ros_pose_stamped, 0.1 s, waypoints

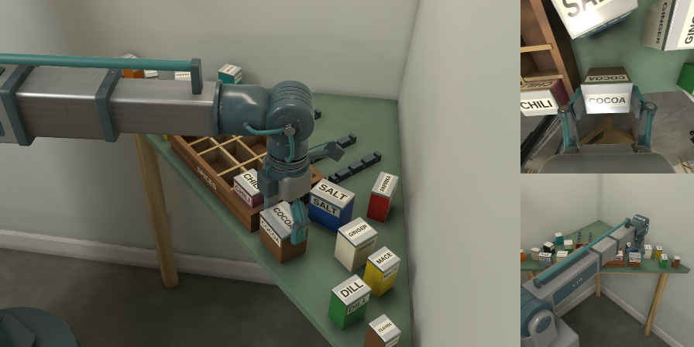R 738 60 65, 0 0 -100, 65 -76 0, 69. Camera 782 -543 711, -11 74 -66, 99 14 0
pose: {position: {x: 0.7382, y: 0.0605, z: 0.0651}, orientation: {x: -0.937, y: -0.348, z: 0.000, w: 0.001}}
gripper: {position: 0.0693}

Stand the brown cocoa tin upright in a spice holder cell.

pose: {position: {x: 0.7380, y: 0.0604, z: 0.0818}, orientation: {x: -0.935, y: -0.353, z: -0.001, w: -0.002}}
gripper: {position: 0.0597}
